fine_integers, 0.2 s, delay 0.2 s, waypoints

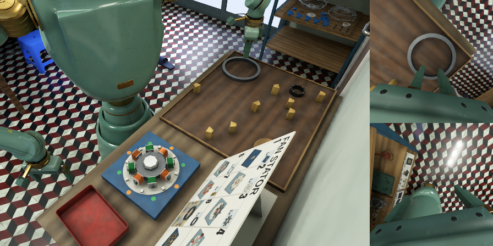R 247 -349 664, 0 0 -100, -50 -87 0, 110. L 212 498 920, 0 0 -100, -78 63 0, 32. Base. Camera 863 -155 1491, -57 33 -75, 48 88 1
24656,-34917,66426,-30353,8073,42,11000,21205,49829,92014,-13525,28323,15,3196,0,0,0

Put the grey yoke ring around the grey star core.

24730,-34949,66435,-30357,8072,53,11000,16240,54284,91014,-13848,28211,96,2714,21,-9,1
